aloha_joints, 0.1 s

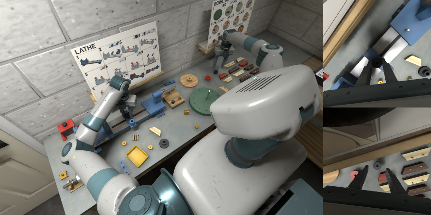R joints 75 61 -90 49 -87 76 -168, 616 -701 70, 0 1 -100, -42 -91 -1, 59. L joints 58 20 -60 99 61 -110 27, 589 78 100, 0 1 -100, -63 -78 -1, 33. Torso joints 806. Base. Camera 48 221 926, 47 -34 -82, -56 -83 1
[1.006, 0.351, -1.055, 1.727, 1.059, -1.918, 0.464, 0.25, 1.317, 1.065, -1.565, 0.854, -1.513, 1.326, -2.925, 0.46, 0.806, 0.000, 0.000, 0.000]

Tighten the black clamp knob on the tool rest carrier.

[1.026, 0.360, -1.086, 1.728, 1.080, -1.895, 0.286, 0.22, 1.317, 1.064, -1.565, 0.853, -1.513, 1.326, -2.925, 0.46, 0.806, 0.000, 0.000, 0.000]
